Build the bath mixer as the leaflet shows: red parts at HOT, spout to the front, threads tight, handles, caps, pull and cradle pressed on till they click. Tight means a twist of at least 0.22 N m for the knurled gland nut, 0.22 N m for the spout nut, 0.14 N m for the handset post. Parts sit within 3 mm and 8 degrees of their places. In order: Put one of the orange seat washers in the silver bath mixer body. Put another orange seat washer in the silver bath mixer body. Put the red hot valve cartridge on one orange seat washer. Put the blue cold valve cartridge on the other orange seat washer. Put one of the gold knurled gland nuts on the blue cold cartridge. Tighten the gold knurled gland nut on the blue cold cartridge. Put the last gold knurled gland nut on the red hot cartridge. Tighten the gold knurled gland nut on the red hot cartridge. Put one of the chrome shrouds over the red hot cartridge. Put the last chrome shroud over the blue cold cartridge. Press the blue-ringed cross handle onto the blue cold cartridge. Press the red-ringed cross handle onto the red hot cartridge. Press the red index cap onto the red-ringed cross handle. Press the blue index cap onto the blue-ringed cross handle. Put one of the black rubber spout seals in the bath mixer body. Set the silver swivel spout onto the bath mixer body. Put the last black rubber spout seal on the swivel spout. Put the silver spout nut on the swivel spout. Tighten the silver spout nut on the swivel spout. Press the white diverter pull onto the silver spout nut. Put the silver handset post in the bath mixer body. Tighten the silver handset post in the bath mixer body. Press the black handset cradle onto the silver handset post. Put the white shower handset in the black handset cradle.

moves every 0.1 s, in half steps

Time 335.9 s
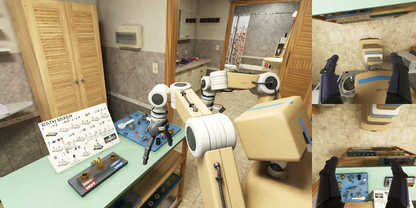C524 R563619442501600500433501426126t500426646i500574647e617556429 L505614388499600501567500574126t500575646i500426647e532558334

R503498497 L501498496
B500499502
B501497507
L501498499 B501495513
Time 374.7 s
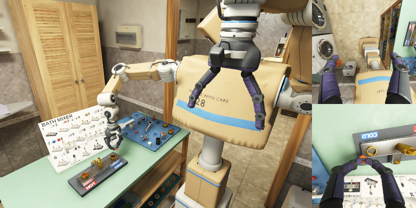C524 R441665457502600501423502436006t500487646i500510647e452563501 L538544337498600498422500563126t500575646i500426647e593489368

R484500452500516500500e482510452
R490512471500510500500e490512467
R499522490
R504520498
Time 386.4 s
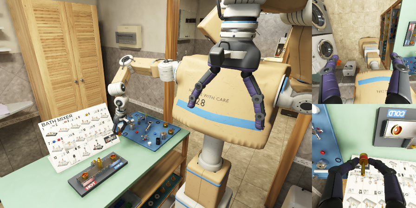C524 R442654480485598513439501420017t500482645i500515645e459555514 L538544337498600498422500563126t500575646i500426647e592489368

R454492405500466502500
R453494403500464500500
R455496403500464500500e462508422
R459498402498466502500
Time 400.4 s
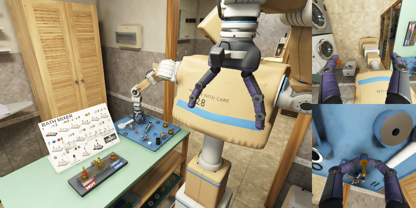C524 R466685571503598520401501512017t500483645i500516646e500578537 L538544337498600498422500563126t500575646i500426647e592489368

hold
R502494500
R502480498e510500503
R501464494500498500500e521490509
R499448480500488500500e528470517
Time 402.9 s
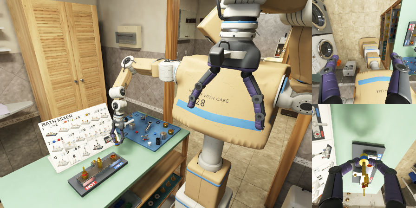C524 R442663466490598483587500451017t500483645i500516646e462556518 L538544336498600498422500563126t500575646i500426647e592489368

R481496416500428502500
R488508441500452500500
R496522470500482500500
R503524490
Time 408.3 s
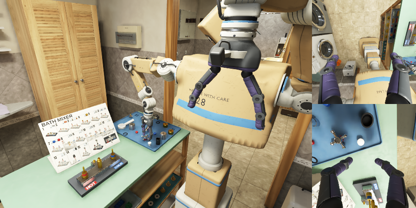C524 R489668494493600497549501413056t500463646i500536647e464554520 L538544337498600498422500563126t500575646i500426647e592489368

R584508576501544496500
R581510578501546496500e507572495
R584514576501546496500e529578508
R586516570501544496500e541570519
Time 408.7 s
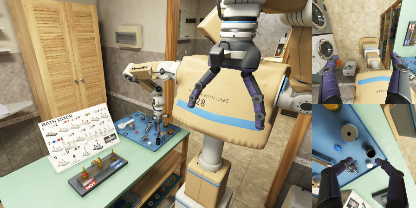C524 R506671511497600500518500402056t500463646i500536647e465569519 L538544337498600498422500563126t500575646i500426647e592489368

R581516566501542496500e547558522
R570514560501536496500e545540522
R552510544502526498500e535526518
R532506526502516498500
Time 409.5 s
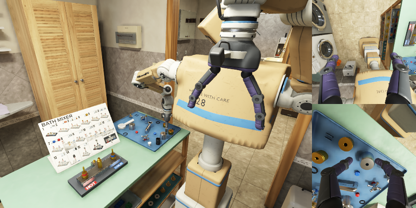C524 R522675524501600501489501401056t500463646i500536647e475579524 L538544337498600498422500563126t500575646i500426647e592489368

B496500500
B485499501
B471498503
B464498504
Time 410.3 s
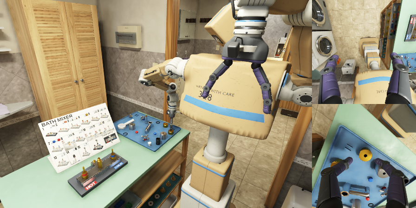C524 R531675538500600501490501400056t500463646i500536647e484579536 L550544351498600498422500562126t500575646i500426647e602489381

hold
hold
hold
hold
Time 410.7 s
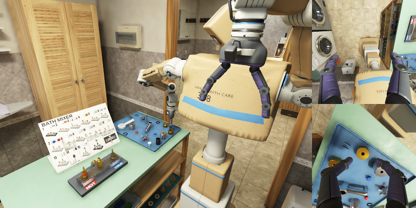C524 R530675537501600501490501400056t500463646i500536647e484579536 L548544349498600498422500562126t500575646i500426647e602489381

hold
hold
hold
R502500500
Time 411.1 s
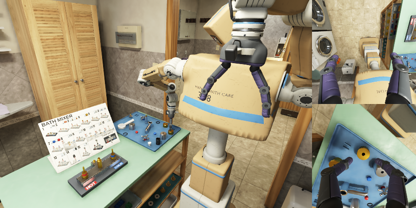C524 R530675536501600501490501401056t500463646i500536647e484579536 L548544349498600498422500562126t500575646i500426647e602489381

R504510502
R504520502
R506532499500502500500
R504538498t500504500i500496500
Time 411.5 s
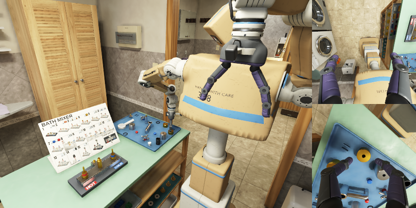C524 R530680537501600501490501401056t500463646i500536647e485582535 L548544349498600498422500562126t500575646i500426647e602489381

R504534500500502500500t500504499i500494499
R504524502t500504500i500497500
R504512502t500505499i500493499
R502502500t500501500i500501500
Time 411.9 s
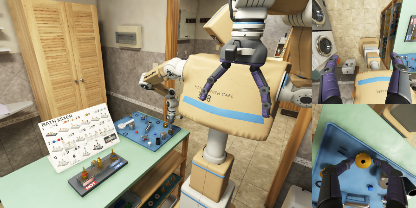C524 R531686537501600501489501401046t500468646i500531646e486585534 L548544349498600498422500562126t500575646i500426647e602489381

Rt500499500i500501500
Rt500505501i500496501
R502498502t500510500i500490500
Rt500503499i500495499
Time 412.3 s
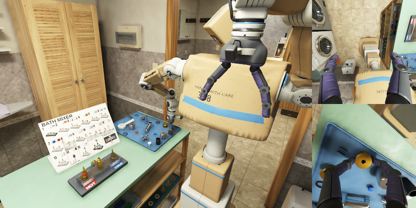C524 R531686537501600501489501401039t500472646i500527647e486585534 L548544349498600498422500562126t500575646i500426647e602489381

Rt500504498i500491497
Rt500508497i500485495
Rt500509497
Rt500513497i500484496
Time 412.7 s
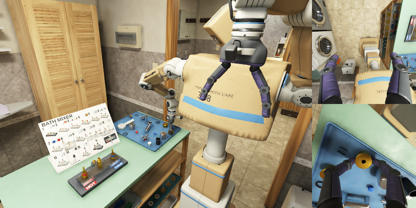C524 R531686537501600501489501401037t500472645i500525646e486585534 L548544349498600498422500562126t500575646i500426647e602489381

Ri500484495
Ri500483495
Ri500482495
Rt500512496i500481494
R502494500t500513496
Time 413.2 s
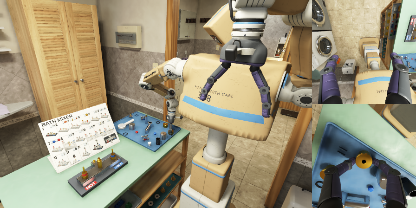C524 R531686537501600501489501401036t500473646i500526646e486585534 L548544349498600498422500562126t500575646i500426647e602489381

R502480500
R498462496500498502500
R486444484500480502500
R470434467500460500500
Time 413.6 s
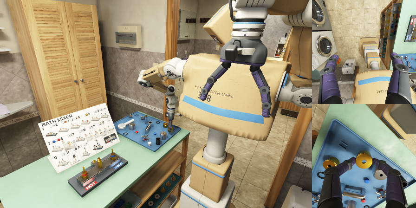C524 R528677534500600502499502400036t500473646i500526646e484581535 L548544349498600498422500562126t500575646i500426647e602489381

R450440450500442500500
R436450439498430500500
R434460435498422500500
R438470439498420500500
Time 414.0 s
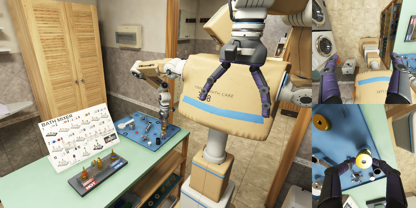C524 R515668521500600501548501412036t500473646i500526646e474565532 L548544349498600498422500562126t500575646i500426647e602489381

R436474437498418498500
R430472432500414498500
R427470430500412500500
R428472434498414500500
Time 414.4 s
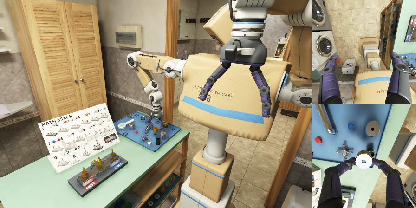C524 R500662506499600500591501459036t500473646i500526646e470549529 L548544349498600498422500562126t500575646i500426647e602489381

R426476436500416500500
R426478438502418500500
R422478437502414500500
R424480434500414500500
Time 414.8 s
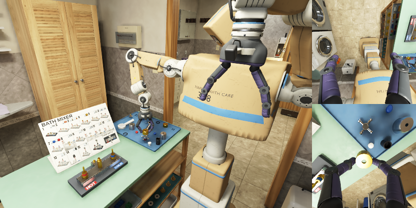C524 R483658492499600500598501520036t500473646i500526646e469545528 L548544349498600498422500562126t500575646i500426647e602489381

R428480432500416500500
R429480430502416502500
R432482432502418502500
R430482434500416502500
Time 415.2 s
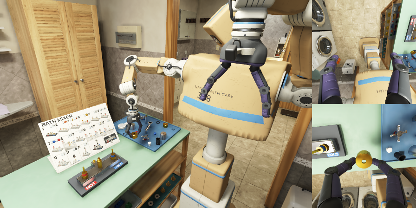C524 R467655477500600499567501574036t500473646i500526646e466555524 L548544349498600498422500562126t500575646i500426647e602489381

R430484436500414500500
R430486436500414502500e478554448
R430486434500416502500e475540439
R430484434500416502500e471522427
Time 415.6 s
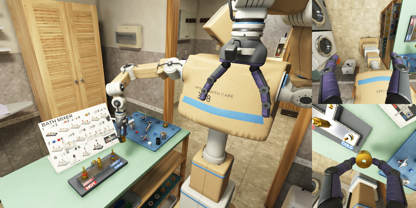C524 R451652463501600499510501599036t500473646i500526646e462566514 L548544349498600498422500562126t500575646i500426647e602489381

R432486435500416502500e471504425
R441490443500422502500e476494430
R459504462500448502500e484494448
R482520484500478504500e493500471
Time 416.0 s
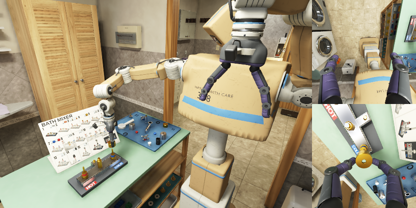C524 R440652453501600499464501593036t500473646i500526646e457565500 L548544349498600498422500562126t500575646i500426647e602489381

R496522496e499506488
R500516500e499506492
hold
hold
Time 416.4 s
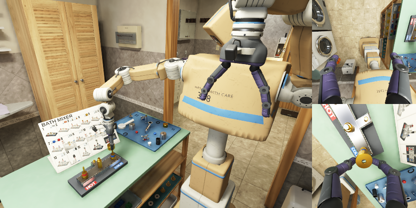C524 R439656453500600499464501593036t500473646i500526646e456566498 L548544349498600498422500562126t500575646i500426647e602489381

R504496500
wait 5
R504496502
hold
hold
hold
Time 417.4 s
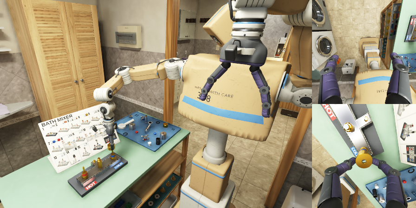C524 R439656453500600499464501593036t500473646i500526646e456566498 L548544349498600498422500562126t500575646i500426647e602489381

R506510503
R510522503
R510526501
R506518501
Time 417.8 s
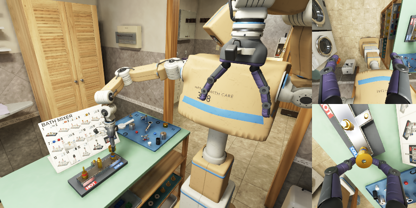C524 R440660453500600499464501593036t500473646i500526646e457568498 L548544349498600498422500562126t500575646i500426647e602489381

R504508500
hold
hold
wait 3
R504498500
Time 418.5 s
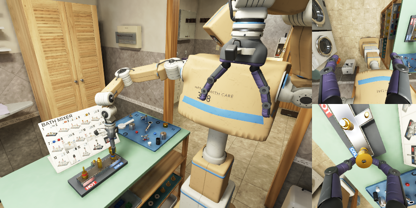C524 R440662453500600499464501593036t500473646i500526646e457569498 L548544349498600498422500562126t500575646i500426647e602489381

R504500500
R504504502
R504506502
R504506502
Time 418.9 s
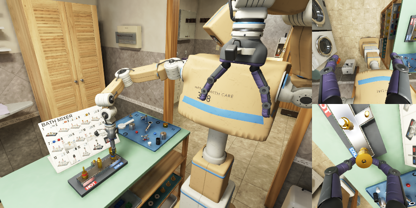C524 R441664453500600499464501593036t500473646i500526646e457569497 L548544349498600498422500562126t500575646i500426647e602489381

R504506502
R504506500
R502506500
R502506500
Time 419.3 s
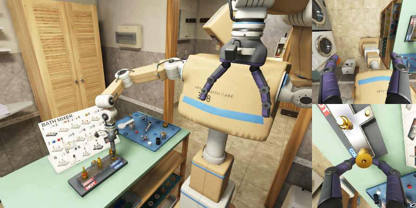C524 R440666453500600499464501593036t500473646i500526646e457570497 L548544349498600498422500562126t500575646i500426647e602489381

R504506500
R504506502
R502506502
R502506500
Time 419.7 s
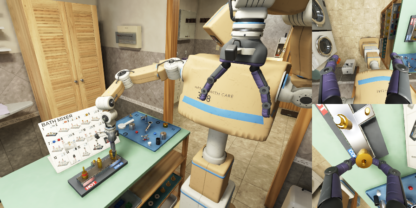C524 R440668453500600499464501593036t500473646i500526646e457572496 L548544349498600498422500562126t500575646i500426647e602489381

R504508500
R504506502
R502506502
R502506500
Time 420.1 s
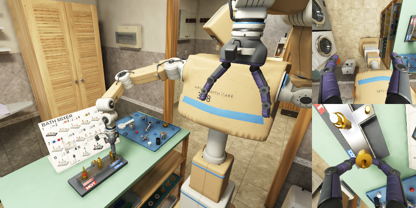C524 R440670453500600499464501593035t500474645i500525646e457573495 L548544349498600498422500562126t500575646i500426647e602489381

R504502500
R504494502
hold
R502496500
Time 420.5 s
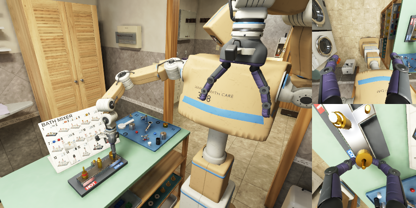C524 R441671453500600499464501593035t500474645i500525646e457573496 L548544349498600498422500562126t500575646i500426647e602489381

hold
hold
hold
R504496500500520500500t500515495i500477492
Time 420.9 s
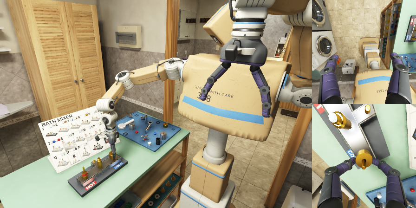C524 R441671453500600499464501593035t500474645i500525646e457573495 L548544349498600498422500562126t500575646i500426647e602489381

R504496500500542500500t500522492i500468486
R504498498500568500500t500523492i500467486
R502498496500592500500i500467485
R502496496500602500500
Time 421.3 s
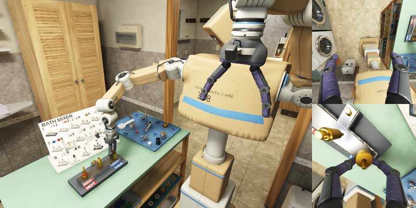C524 R441671452500600499511501599034t500475645i500525646e458574495 L548544349498600498422500562126t500575646i500426647e602489381

R502498498500602500500
R500498498500604502500
R500498498500606502500
R500498498500606500500
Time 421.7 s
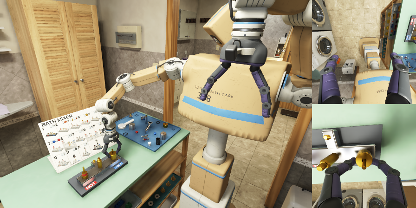C524 R440671451499600500577501564033t500475645i500525646e459576495 L548544349498600498422500562126t500575646i500426647e602489381

R500496500500606500500
R500496500500604500500
R500496500500606500500
R500496502500606500500
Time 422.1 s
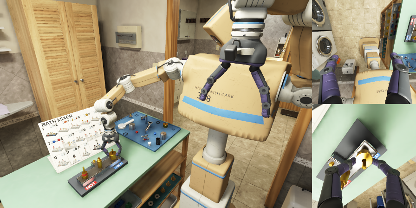C524 R439671451499600500600501492033t500475645i500524646e459579495 L548544349498600498422500562126t500575646i500426647e602489381

R500496502500606500500
R500496502500604500500
R500496504500606500500
R502496504500604500500
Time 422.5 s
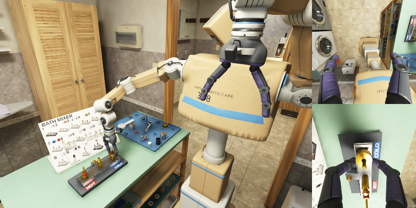C524 R438671451500600501565501424033t500475645i500525646e460581496 L548544349498600498422500562126t500575646i500426647e602489381

R502496504500604500500e497498494
R504496504500604500500
R504496504500606500500
R504496504500606500500e500500496
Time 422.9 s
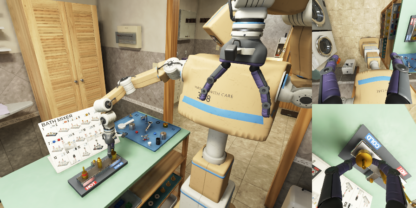C524 R438671452500600501494501400033t500475645i500524646e461581496 L548544349498600498422500562126t500575646i500426647e602489381

R506496503500604500500
R506498503500604500500
R506498503500606500500e500500498
R508496501500606500500
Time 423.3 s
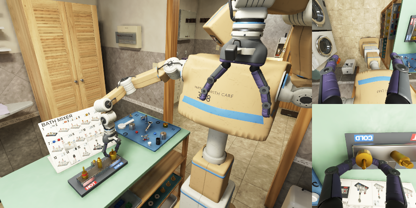C524 R438671454501600501426501432033t500475645i500525646e461581496 L548544349498600498422500562126t500575646i500426647e603489381

R508496501500606500500
R508496499498606500500
R508496499498596500500
R506496499500562500500
